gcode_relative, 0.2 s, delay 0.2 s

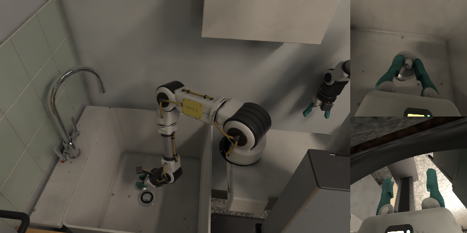R 385 -177 936, 0 0 -100, 0 -100 0, 72. L 116 533 708, 13 71 -69, 98 -19 0, 19. Camera -445 325 1718, 69 8 -72, 12 -99 1

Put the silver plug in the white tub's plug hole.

T2 G91 G1 X1.5 Y-4.2 Z-34.8 A0.0 B0.0 C0.0 S0.5
